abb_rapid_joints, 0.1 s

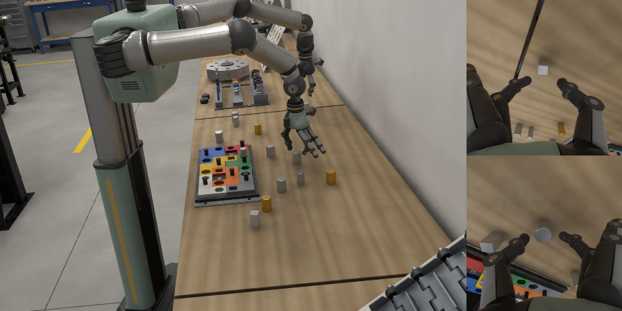R joints 96 -12 -127 68 -55 19 -150, 539 86 61, 0 0 -100, 81 -58 0, 49, tips 0 -34 145, 23 100 132, 0 33 146, -23 102 129. L joints 100 58 -130 57 -66 21 -143, 538 609 105, 0 0 -100, 57 -82 0, 42, tips 0 31 145, 23 -103 129, 0 -29 146, -23 -103 129. Torso joints 829. Base. Camera 694 -1444 772, -23 88 -42, 97 21 -9
T_ROB_R: MoveAbsJ [96.2,-12.5,-127.5,68.0,-54.8,19.1,-149.6], vmax, fine, tool0;
T_ROB_R: g_MoveTo 49.1;
T_ROB_R: Set_thumb [0.0,-34.3,145.1];
T_ROB_R: Set_index [23.0,99.6,131.9];
T_ROB_R: Set_middle [0.0,32.5,146.3];
T_ROB_R: Set_ring [-23.0,102.4,129.2];
T_ROB_L: MoveAbsJ [100.1,58.0,-129.5,57.2,-66.0,20.7,-143.5], vmax, fine, tool0;
T_ROB_L: g_MoveTo 42.2;
T_ROB_L: Set_thumb [0.0,30.8,144.7];
T_ROB_L: Set_index [23.0,-102.7,129.1];
T_ROB_L: Set_middle [0.0,-29.1,146.3];
T_ROB_L: Set_ring [-23.0,-102.7,128.9];
Set_torso [828.7];
Set_base [0.0,0.0,0.0];

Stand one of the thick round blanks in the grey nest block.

T_ROB_R: MoveAbsJ [95.2,-13.0,-128.0,67.1,-54.4,18.7,-149.6], vmax, fine, tool0;
T_ROB_R: g_MoveTo 49.8;
T_ROB_R: Set_thumb [0.0,-34.2,145.2];
T_ROB_R: Set_index [23.0,102.5,128.8];
T_ROB_R: Set_middle [0.0,32.8,146.3];
T_ROB_R: Set_ring [-23.0,102.5,129.2];
T_ROB_L: g_MoveTo 42.4;
T_ROB_L: Set_thumb [0.0,31.5,144.5];
T_ROB_L: Set_index [23.0,-102.6,129.2];
T_ROB_L: Set_middle [0.0,-29.6,146.4];
T_ROB_L: Set_ring [-23.0,-102.8,128.8];
Set_base [-0.1,-0.1,0.0];
